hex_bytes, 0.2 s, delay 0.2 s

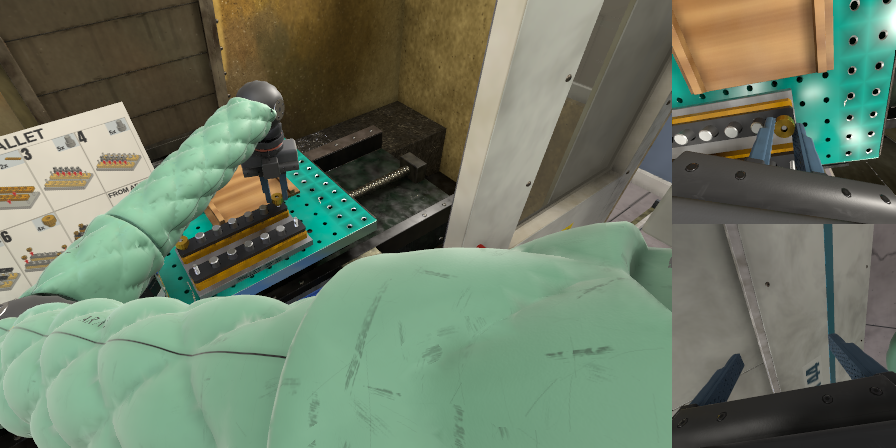R 513 844 405, -47 58 67, 36 81 -45, 110. L -152 547 661, 0 100 0, 98 0 19, 24. Base. Camera 1568, -3 70 72, 100 4 0

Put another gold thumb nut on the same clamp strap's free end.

8008008008008008000007F97FC804801800D54FFF800800800
